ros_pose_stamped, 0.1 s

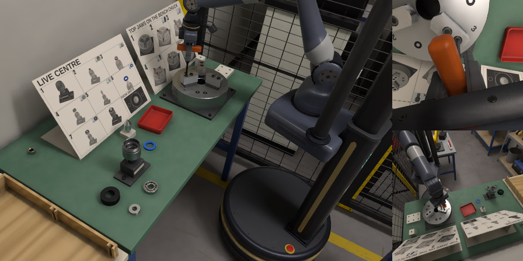R 502 291 215, 0 1 -100, -71 71 1, 20. Base. Camera -291 1123 863, 47 -57 -67, -70 -71 11
pose: {position: {x: 0.5017, y: 0.2915, z: 0.2148}, orientation: {x: -0.383, y: 0.924, z: 0.004, w: 0.001}}
gripper: {position: 0.0195}
base: {forward: 0.0000, left: 0.0000, turn_left: 0.000}

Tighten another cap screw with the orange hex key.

pose: {position: {x: 0.5021, y: 0.2916, z: 0.2180}, orientation: {x: -0.415, y: 0.910, z: 0.004, w: 0.001}}
gripper: {position: 0.0001}
base: {forward: 0.0001, left: -0.0002, turn_left: 0.000}
